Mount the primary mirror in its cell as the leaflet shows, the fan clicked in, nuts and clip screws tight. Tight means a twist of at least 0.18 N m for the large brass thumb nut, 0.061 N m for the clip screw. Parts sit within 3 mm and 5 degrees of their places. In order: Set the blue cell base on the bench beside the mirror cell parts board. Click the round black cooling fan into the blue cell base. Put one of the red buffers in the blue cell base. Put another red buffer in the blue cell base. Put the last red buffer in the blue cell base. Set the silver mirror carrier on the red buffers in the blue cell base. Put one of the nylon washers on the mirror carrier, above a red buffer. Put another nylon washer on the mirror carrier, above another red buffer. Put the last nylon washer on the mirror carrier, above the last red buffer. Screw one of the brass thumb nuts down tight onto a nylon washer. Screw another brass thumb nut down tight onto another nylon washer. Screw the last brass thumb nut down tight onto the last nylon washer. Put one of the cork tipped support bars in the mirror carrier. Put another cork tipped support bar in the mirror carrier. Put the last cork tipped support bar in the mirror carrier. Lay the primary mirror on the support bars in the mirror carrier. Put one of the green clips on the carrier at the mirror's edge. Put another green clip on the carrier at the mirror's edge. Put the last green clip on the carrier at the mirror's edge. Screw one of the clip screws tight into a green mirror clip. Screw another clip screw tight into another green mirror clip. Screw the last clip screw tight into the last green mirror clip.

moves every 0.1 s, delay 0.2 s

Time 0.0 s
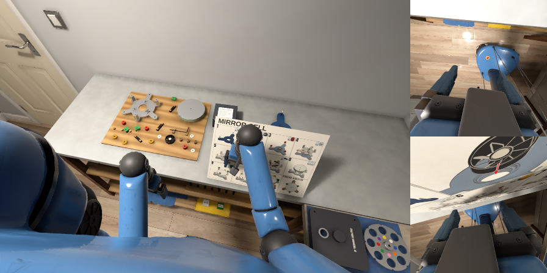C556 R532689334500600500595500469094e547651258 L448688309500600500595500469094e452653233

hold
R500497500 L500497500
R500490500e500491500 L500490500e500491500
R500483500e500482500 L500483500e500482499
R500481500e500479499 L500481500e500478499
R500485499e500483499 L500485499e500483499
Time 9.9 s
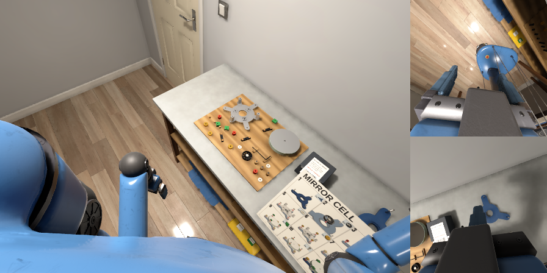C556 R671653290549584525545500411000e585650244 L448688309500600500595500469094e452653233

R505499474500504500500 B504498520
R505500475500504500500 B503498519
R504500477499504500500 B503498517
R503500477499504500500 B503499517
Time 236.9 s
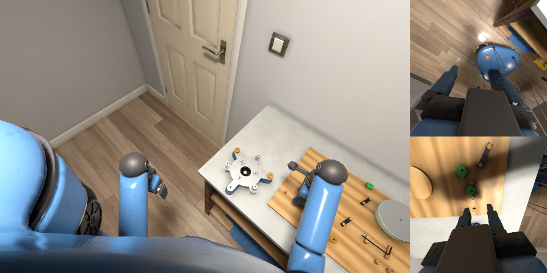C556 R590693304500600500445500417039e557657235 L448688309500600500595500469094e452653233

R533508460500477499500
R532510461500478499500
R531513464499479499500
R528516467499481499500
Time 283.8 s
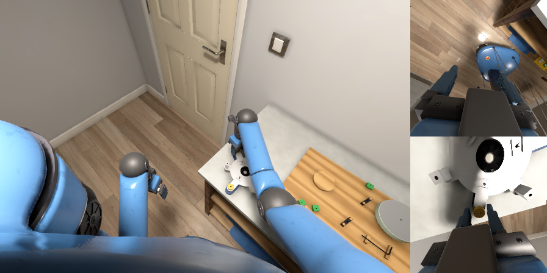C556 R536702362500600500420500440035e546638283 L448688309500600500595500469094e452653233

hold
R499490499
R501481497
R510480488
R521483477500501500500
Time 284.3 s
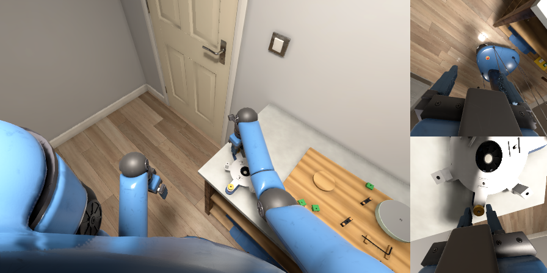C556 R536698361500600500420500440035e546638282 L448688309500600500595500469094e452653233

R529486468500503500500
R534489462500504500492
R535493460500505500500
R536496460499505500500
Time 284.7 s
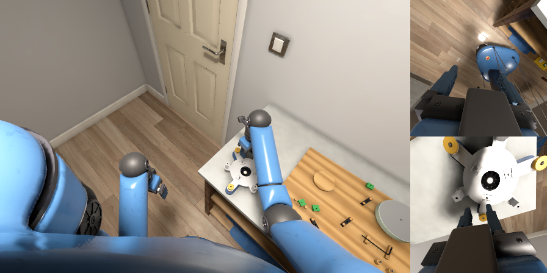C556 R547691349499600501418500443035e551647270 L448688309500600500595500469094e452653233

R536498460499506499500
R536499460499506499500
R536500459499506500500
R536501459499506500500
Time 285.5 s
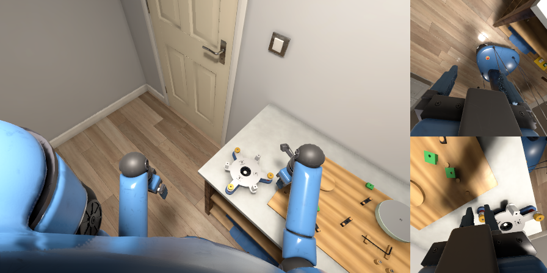C556 R579691313500600501409500459027e557656240 L448688309500600500595500469094e452653233

R535510461499506499500
R535512461500506499500
R534515462500505499500
R531518465499504499500
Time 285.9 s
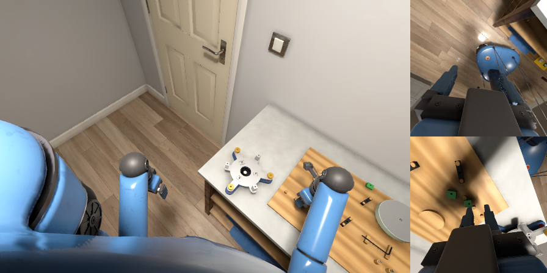C556 R592694298499600500406499466027e556657232 L448688309500600500595500469094e452653233

R523518474499503499500
R515516483500502500500
R508510492
hold
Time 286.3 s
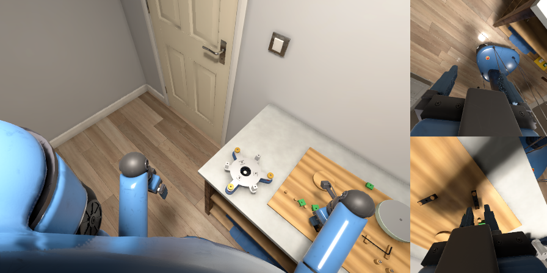C556 R604702284499600501404499472027e552657226 L448688309500600500595500469094e452653233

hold
hold
hold
hold
hold
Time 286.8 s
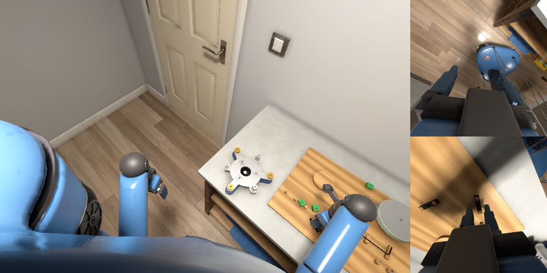C556 R605703284499600500404499472027e552657225 L448688309500600500595500469094e452653233

R500506499500501499500
R501512498
R500512499
R500509500
R500507500
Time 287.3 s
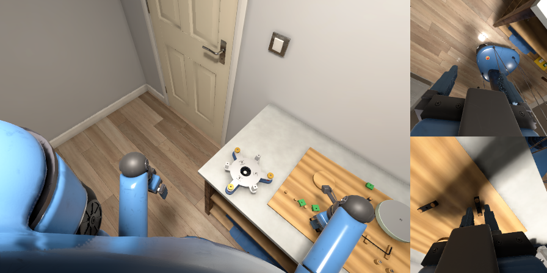C556 R605706283500600500404500473027e551657225 L448688309500600500595500469094e452653233

R500505500
R500503500
hold
hold
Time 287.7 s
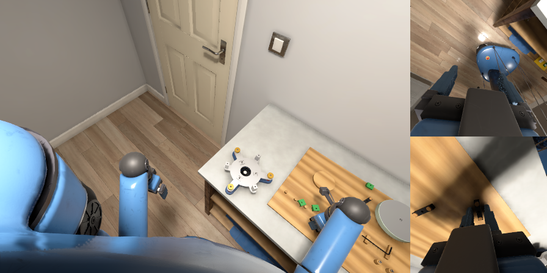C556 R605709283500600500404500473027e551657224 L448688309500600500595500469094e452653233

R500499500500500500473
hold
hold
hold
hold
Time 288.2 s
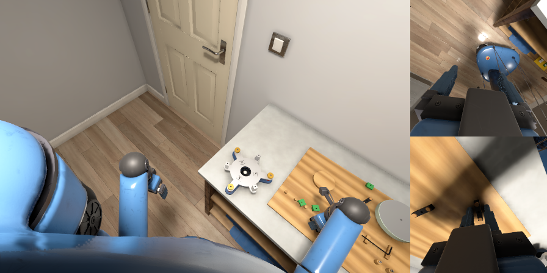C556 R605709283500600500404500473017e551657224 L448688309500600500595500469094e452653233

hold
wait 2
R498491501
R494481504
R483475511499498500500
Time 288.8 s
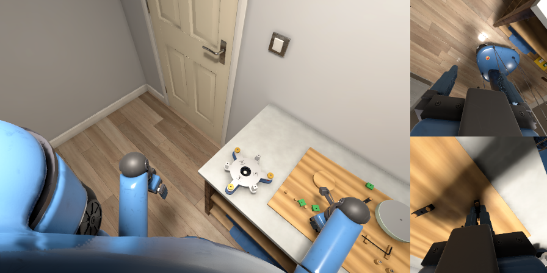C556 R605709283500600500404500473011e551657224 L448688309500600500595500469094e452653233

R472472518499495500500
R464474523500492501500
R460480526500491501500
R457485528501490500500
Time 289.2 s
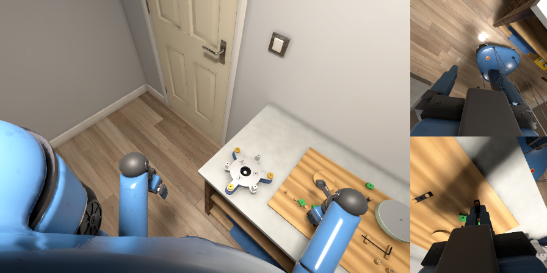C556 R596698289501600500405501468011e552657225 L448688309500600500595500469094e452653233

R456488529501490500500
R456491529501490501500
R456495529501489501500
R455497530501489501500
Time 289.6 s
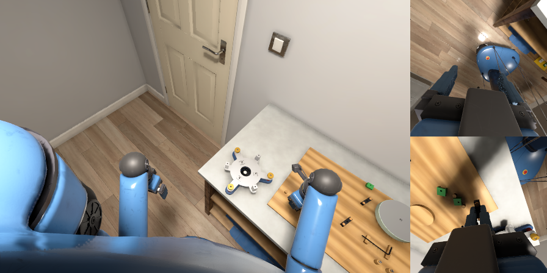C556 R579692300502600500410502456011e554657228 L448688309500600500595500469094e452653233

R455498530501490501500
R455500529499490501500
R455502528498490501500
R456504528499490501500
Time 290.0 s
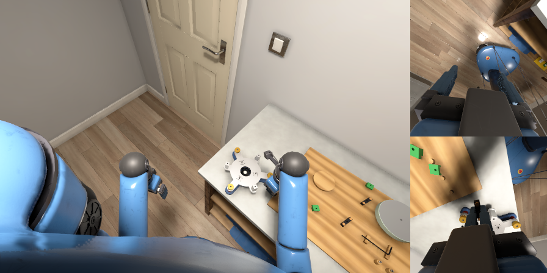C556 R560690313501600502418502442011e554657237 L448688309500600500595500469094e452653233

R459506527500491501500
R468507521500493501500
R478507514500496500500
R489505507501498500500
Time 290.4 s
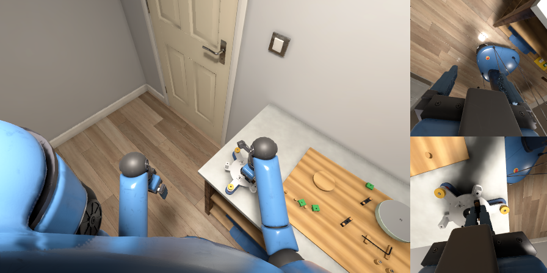C556 R539692326500600499429500430011e550654251 L448688309500600500595500469094e452653233

hold
hold
hold
hold
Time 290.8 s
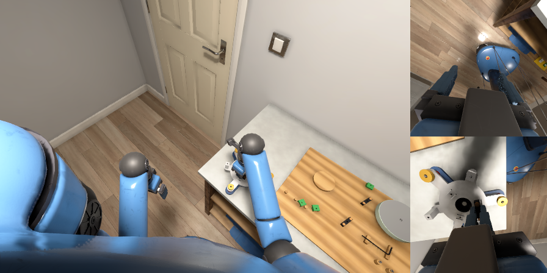C556 R535694329501600500431500428011e549654252 L448688309500600500595500469094e452653233

hold
hold
R500504500
R500508500
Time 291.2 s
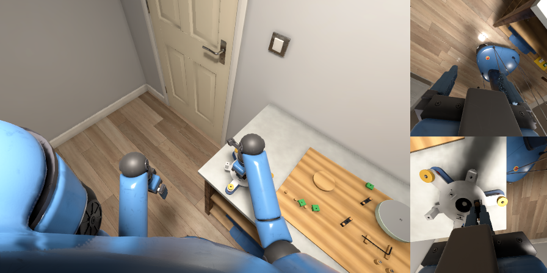C556 R535694329500600500431500428011e549654252 L448688309500600500595500469094e452653233

R500509500
R500509500
R500509500
R500508500
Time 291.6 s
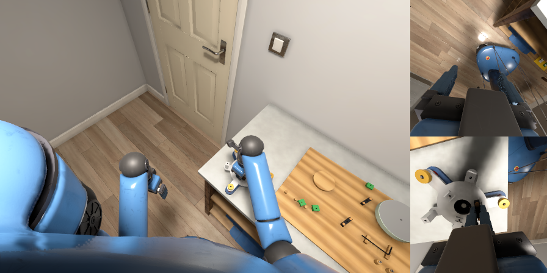C556 R535698329500600500431500428011e549654252 L448688309500600500595500469094e452653233

R500507500
R500505500
R500504500
hold
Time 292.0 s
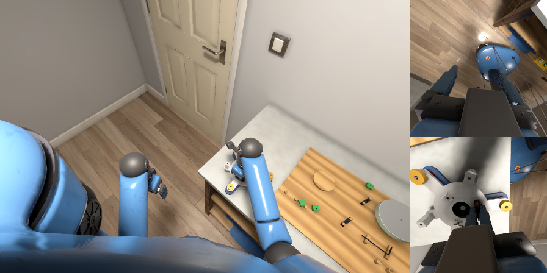C556 R535700329501600500431501428011e549654252 L448688310500600500595500469094e452653233

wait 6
R500501500
R500498500
hold
R500498499
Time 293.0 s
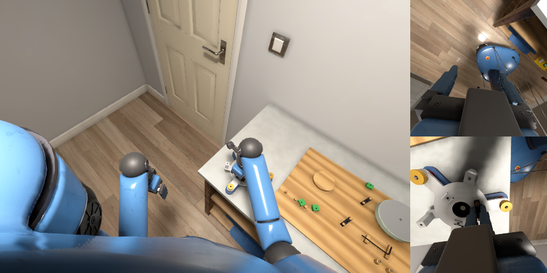C556 R535700329501600500431501428011e549654252 L448688309500600500595500469094e452653233

R500500499
R500502499
R500504500
R500504500
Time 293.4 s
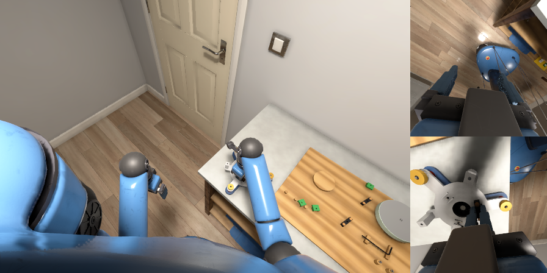C556 R535700329500600500431500428011e549654251 L448688309500600500595500469094e452653233

hold
hold
hold
R499502500
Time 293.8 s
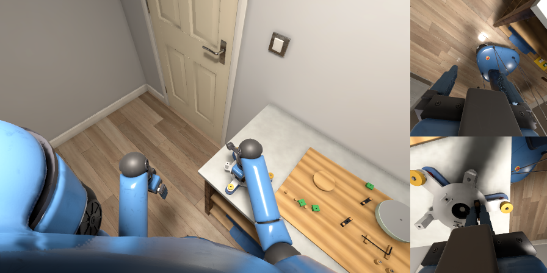C556 R535701329500600500431500428011e549654251 L448688309500600500595500469094e452653233

R499504500
hold
hold
R500501501500500501515
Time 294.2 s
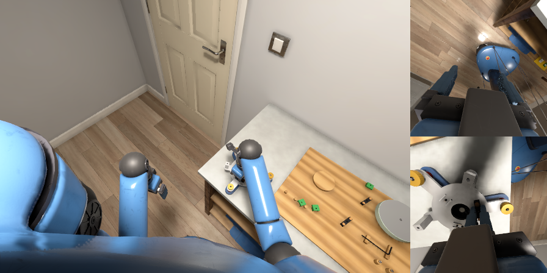C556 R535702329501600500431500428011e549654251 L448688309500600500595500469094e452653233

R500501501500500500512
hold
hold
hold
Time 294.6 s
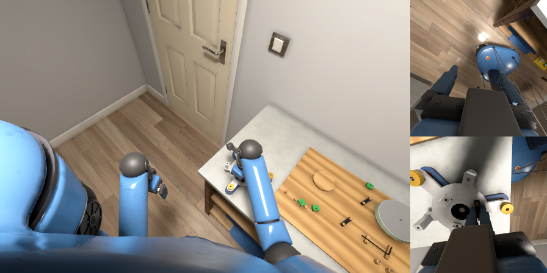C556 R535702329500600500431500428011e549654251 L448688309500600500595500469094e452653233

hold
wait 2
R500500500
hold
hold
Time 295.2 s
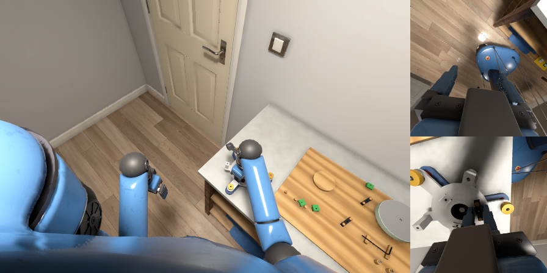C556 R535702329500600500431500428023e549654251 L448688309500600500595500469094e452653233

hold
R500491499
R503483499
R515479494500498500500
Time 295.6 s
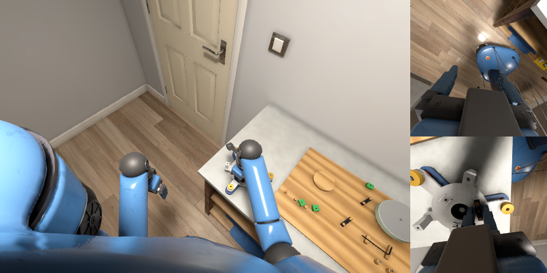C556 R535702329500600500431500428023e549654251 L448688309500600500595500469094e452653233

R529479488500496500503
R539482484500492500500
R544485482500488500500
R546489481502485500500
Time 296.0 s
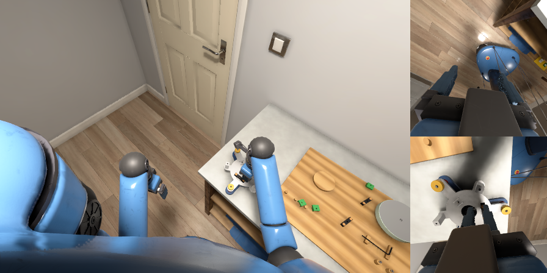C556 R546692324500600501436501423026e552655247 L448688309500600500595500469094e453653233

R547492481503483499500
R547494481502482498500
R547496480501481497500
R548498480501481497500
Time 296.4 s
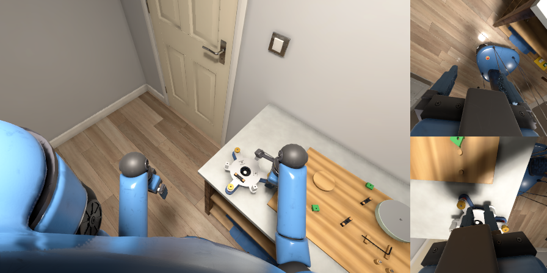C556 R567688316500600504457504410026e555656240 L448688309500600500595500469094e452653233

R548499480500481497500
R548501481499481497500
R547502480498482498500
R547504480497482499500
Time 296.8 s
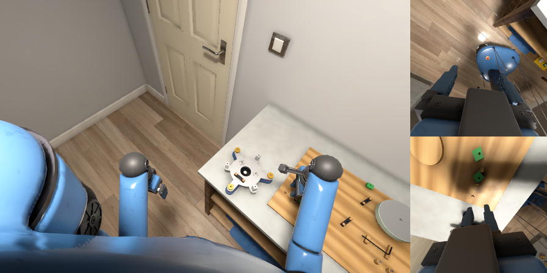C556 R585687308502600505481506402026e557657236 L448688309500600500595500469094e452653233

R547505480497481499500
R547507480497481500500
R547509480497481501500
R547512480497481500500
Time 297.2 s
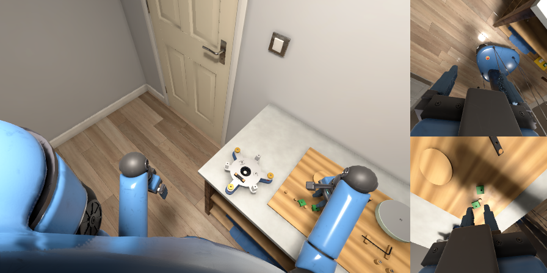C556 R608689298501600502513502401026e562656237 L448688309500600500595500469094e452653233

R545515481499482499500
R543518483500484499500
R538521484499487499500
R529520488499491499500
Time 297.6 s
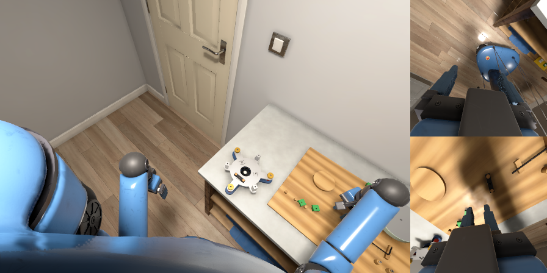C556 R628696290500600501539501408026e568655240 L448688309500600500595500469094e452653233

R518517493500494499500
R509509497
R503503499
hold
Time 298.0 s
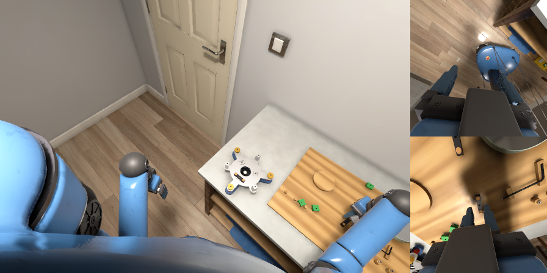C556 R636703286500600500548500412026e572654240 L448688309500600500595500469094e452653233

hold
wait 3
R499506500500499500500
R499512500
R499512500500499500500
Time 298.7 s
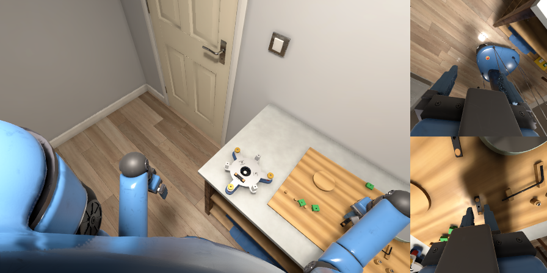C556 R637703286501600500548500412026e572654240 L448688309500600500595500469094e452653233

R500509500
R500507500
R500506500
hold
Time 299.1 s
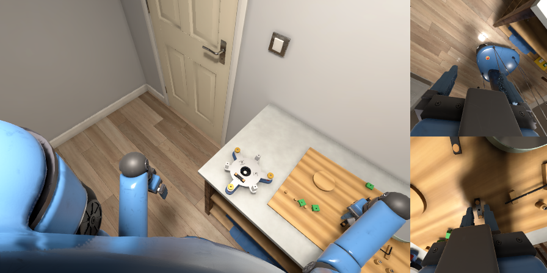C556 R637708286500600500549500413026e571655240 L448688309500600500595500469094e452653233

hold
R500499500500500500474
hold
hold
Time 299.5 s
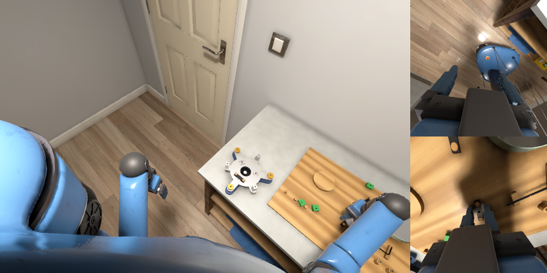C556 R637709286500600500549500413026e571655240 L448688309500600500595500469094e452653233

R500500500
hold
hold
hold
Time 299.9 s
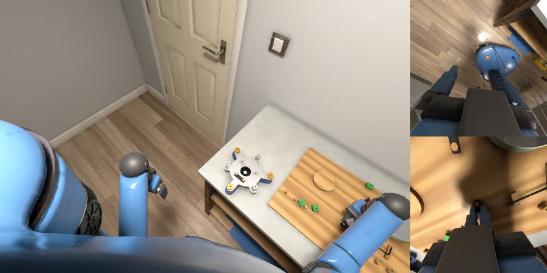C556 R637709286500600500549500413011e571655240 L448688309500600500595500469094e452653233

hold
R497491502
R491483506
R478479514500501500500
R466478521
R458481525500502501500
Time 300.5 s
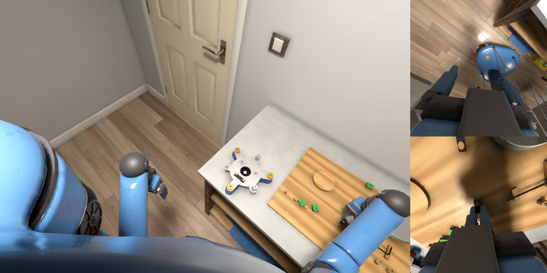C556 R633705288501600500549500413011e571655240 L448688309500600500595500469094e452653233

R455485528500503501500
R454489529500504501500
R454491529500504501500
R454493529500504501500
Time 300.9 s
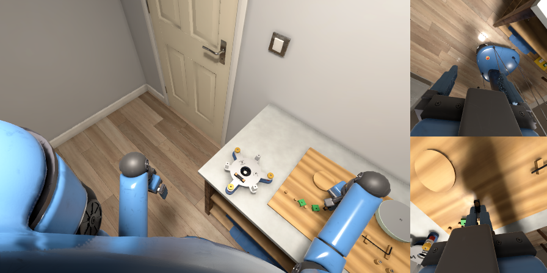C556 R615697300501600500545499411011e565656240 L448688309500600500595500469094e453653233

R454494529501503501500
R453495529501503501500
R453496530500504501500
R453497530500504501500
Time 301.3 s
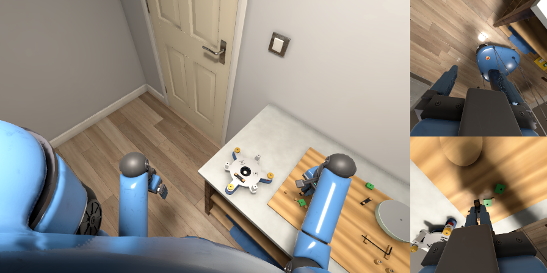C556 R595694313500600500541500409011e561656243 L448688309500600500595500469094e452653233

R453498530500504500500
R453499530501504500500
R453499531501504501500
R453500530500503501500
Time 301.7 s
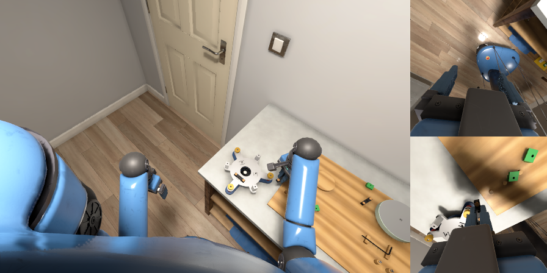C556 R572693327501600500534499406011e558654251 L448688309500600500595500469094e452653233

R453500530500503501500
R454501529501503501500
R457502528501503500500
R466502522500502500500
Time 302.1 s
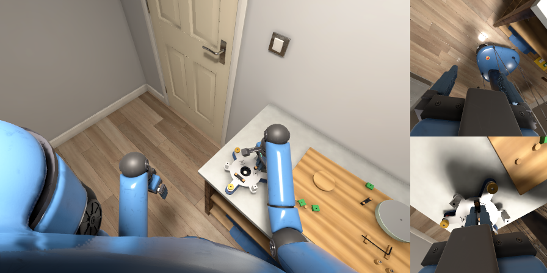C556 R551693340500600500530500404011e553650262 L448688309500600500595500469094e452653233

R476502515500501501500
R487501508
hold
hold
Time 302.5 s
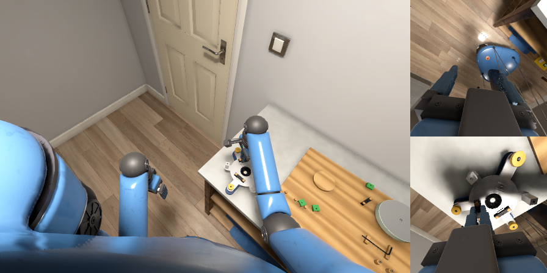C556 R540694347500600500528500404011e549647269 L448688309500600500595500469094e453653233

hold
hold
hold
hold
R500503500
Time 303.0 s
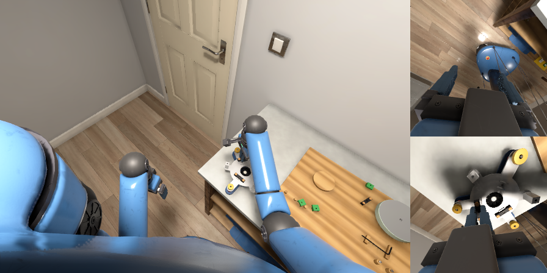C556 R540694348500600500528500404011e549647269 L448688309500600500595500469094e452653233

R501507499
R501509499
R500510500
R500510500
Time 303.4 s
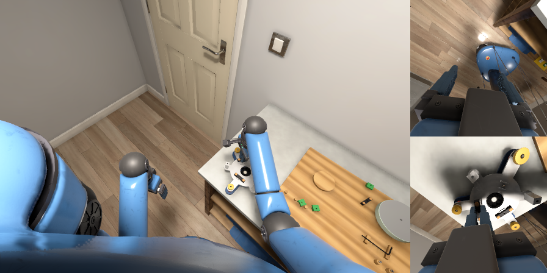C556 R540696347500600500528500404011e549647269 L448688309500600500595500469094e452653233

R500509500
R500508500
R500506500
R500503500
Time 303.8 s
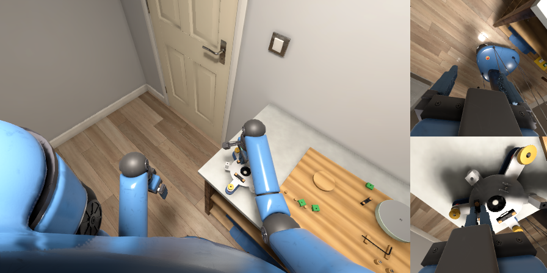C556 R540700347500600500528500404011e549647268 L448688309500600500595500469094e452653233

hold
hold
hold
R500502500
